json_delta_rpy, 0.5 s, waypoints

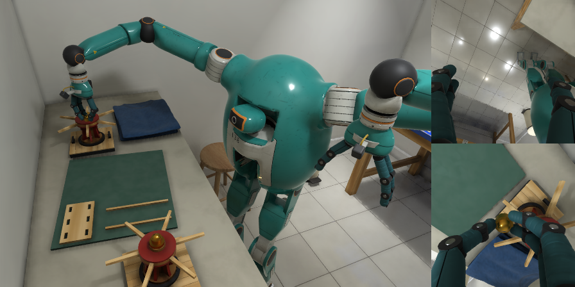R 423 -555 206, 2 -1 -100, 28 -96 2, 17, tips 0 -18 145, 12 15 146, -12 17 147. L 271 368 367, 0 0 -100, 0 -100 0, 126, tips 0 75 145, 12 -74 147, -12 -74 147. Base. Camera 848 466 792, -62 -54 -57, -67 74 4

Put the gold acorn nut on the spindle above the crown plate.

{"right": {"position": {"x": -44.3, "y": -109.9, "z": -14.8}, "rotation": {"roll": -1.4, "pitch": 0.6, "yaw": 38.2}, "grip": 0.03, "thumb": {"thumb_x": 0.0, "thumb_y": 11.6, "thumb_z": -4.4}, "index": {"index_x": 0.0, "index_y": -7.0, "index_z": -2.6}, "middle": {"middle_x": 0.0, "middle_y": -12.0, "middle_z": -4.0}}, "left": {"position": {"x": 0.7, "y": 0.0, "z": -0.2}}, "base": {"forward": 0.2, "left": -0.1, "turn_left": 0.0}}
